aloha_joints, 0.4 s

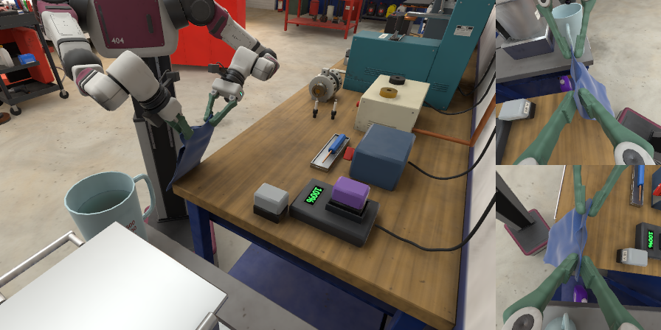R joints 69 -10 35 -143 102 -99, 462 130 1079, -29 41 -86, 76 65 5, 3. L joints -5 52 121 -105 55 -22, 392 203 1070, 57 -57 -59, -68 -73 6, 3. Torso joints 875. Camera 1132 157 1453, -79 16 -59, 20 98 0
[-0.085, 0.900, 2.108, -1.826, 0.957, -0.392, 0.03, 1.203, -0.178, 0.615, -2.497, 1.782, -1.730, 0.03, 0.875]

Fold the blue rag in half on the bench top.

[-0.074, 0.925, 2.028, -1.762, 0.925, -0.440, 0.00, 1.345, -0.205, 0.419, -2.560, 1.657, -1.732, 0.06, 0.875]
